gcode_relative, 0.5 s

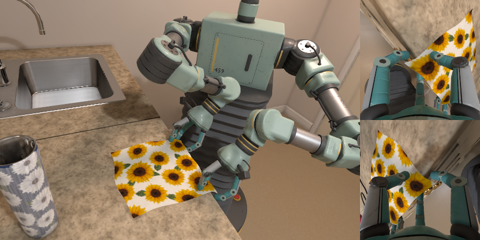R 331 -103 1, 46 -47 -75, -53 53 -66, 51, tips 0 -33 147, 29 17 146, -29 17 146. L 479 43 1, 41 -40 -82, 58 -58 58, 50, tips 0 33 147, 29 -16 147, -29 -16 147. Camera 947 63 547, -79 -22 -58, -33 94 10

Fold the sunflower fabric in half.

T1 G91 G1 X-3.1 Y3.0 Z12.6 A0.0 B0.0 C0.0 S22.6
T1 M100 (thumb) 0.0 11.3 0.1
T1 M100 (index) -8.8 -5.1 0.1
T1 M100 (middle) 8.8 -5.1 0.1
T2 G91 G1 X-3.8 Y3.5 Z13.1 A0.0 B0.0 C0.0 S23.7
T2 M100 (thumb) 0.0 -7.3 0.0
T2 M100 (index) -6.2 4.0 0.0
T2 M100 (middle) 6.2 4.0 0.0
